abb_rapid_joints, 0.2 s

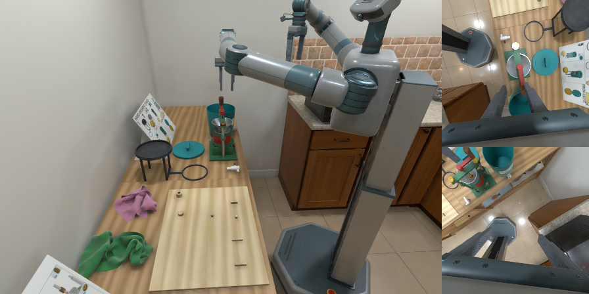R joints 121 56 -79 126 -53 107 -91, 395 -274 515, 0 0 -100, -19 -98 0, 128. L joints 100 3 -86 63 -85 100 0, 686 -44 378, 0 4 -100, 88 48 2, 48. Torso joints 850. Base. Camera 93 1114 771, 41 -76 -51, -88 -47 -1
T_ROB_R: MoveAbsJ [120.8,55.6,-79.3,126.3,-53.5,107.1,-91.2], vmax, fine, tool0;
T_ROB_R: g_MoveTo 128.0;
T_ROB_L: MoveAbsJ [99.5,2.6,-86.1,63.5,-84.7,99.8,0.2], vmax, fine, tool0;
T_ROB_L: g_MoveTo 48.1;
Set_torso [850.3];
Set_base [0.0,0.0,0.0];

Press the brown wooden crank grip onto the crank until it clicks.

T_ROB_R: MoveAbsJ [120.7,55.8,-79.3,126.3,-53.6,107.2,-91.3], vmax, fine, tool0;
T_ROB_L: MoveAbsJ [101.2,8.4,-85.1,77.1,-81.0,101.0,8.6], vmax, fine, tool0;
